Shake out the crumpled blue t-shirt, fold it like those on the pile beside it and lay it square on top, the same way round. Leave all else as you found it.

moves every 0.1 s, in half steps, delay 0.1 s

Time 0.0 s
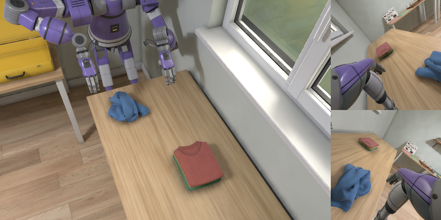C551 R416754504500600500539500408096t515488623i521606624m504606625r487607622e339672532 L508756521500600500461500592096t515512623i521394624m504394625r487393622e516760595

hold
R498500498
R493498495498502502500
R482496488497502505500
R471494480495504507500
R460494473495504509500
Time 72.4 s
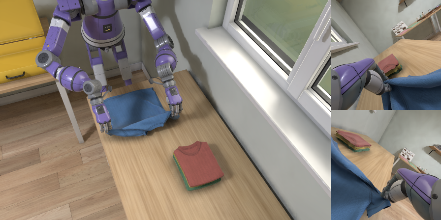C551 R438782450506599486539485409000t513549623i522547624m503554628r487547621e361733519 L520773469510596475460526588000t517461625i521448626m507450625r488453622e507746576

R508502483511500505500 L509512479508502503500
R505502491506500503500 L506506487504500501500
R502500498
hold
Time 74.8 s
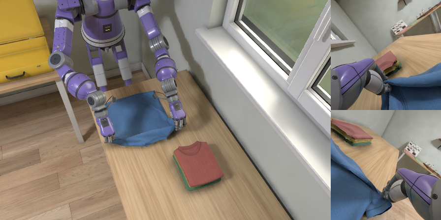C551 R442790440502600495540495408000t513549622i522547624m503554628r487547621e377732516 L525787457511596473462529588000t517461625i521448626m507450625r488453622e500739565

R500516500 L500522502
R498516500e504498499 L498524502500500500500
R498516502 L498522500
R496516503 L500522502
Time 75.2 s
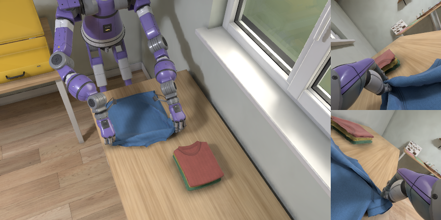C551 R442793440502600495540495408000t513549622i522547624m503554628r487547621e378733516 L525792457512595473462530587000t517461625i521448626m507450625r488453622e498739564

R497518506 L499524504
R499516506 L499522504
R499510504 L498514502
hold
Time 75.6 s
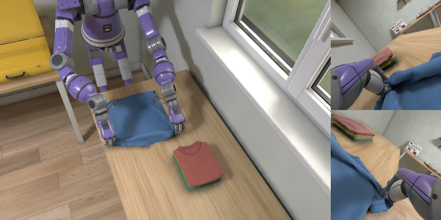C551 R441797441502600495540495408000t513549622i522547624m503554628r487547621e378734517 L525796458512595473462530587000t517461625i521448626m507450625r488453622e496739563

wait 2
Lt503465482i498522490m498508495r500497500
L500498500t500485493i499505497m498496498r500492500
L500494500t499510499i500485500m498485500r499477501
L500492500t499520500i500480500m499480501r500475500
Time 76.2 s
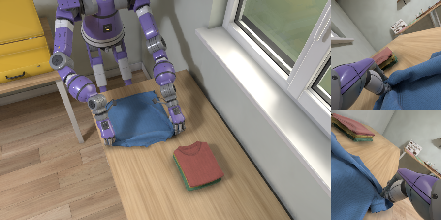C551 R441797441502600495540494408000t513549622i522547624m503554628r487547621e377734517 L525796458512595473462530587000t516461625i521447626m505449624r488450622e496739563

L500482500t499524500i500480499m499483501r500482500
L500472500t499514500m499488500
L500460502t500504500i500496499m500494500r500498499
L500456502m500498500
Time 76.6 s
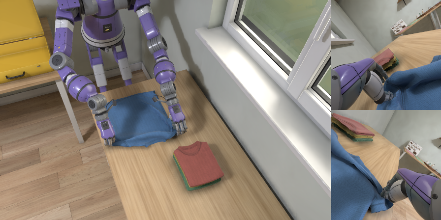C551 R441797441502600495540494408000t513549622i522547624m503554628r487547621e377734517 L525792458512595472462530587040t515481624i521426625m504428625r487426622e498740565

L496456501504500501500t500499500e521492503
L494460499509500505500t500499500
L490464497511500505500
R500500500 L485462494511500505500
